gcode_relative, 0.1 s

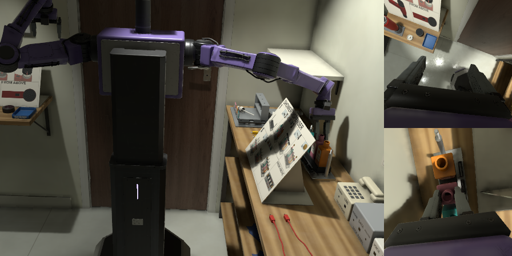R -44 -763 134, -35 -1 -94, -4 100 0, 31. L 257 450 450, 41 14 -90, 19 -98 -7, 94. Base. Camera -1540 -154 828, 91 -4 -41, -2 -100 5

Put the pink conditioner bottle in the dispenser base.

T1 G91 G1 X0.1 Y0.0 Z0.6 A0.0 B0.0 C0.0 S44.0
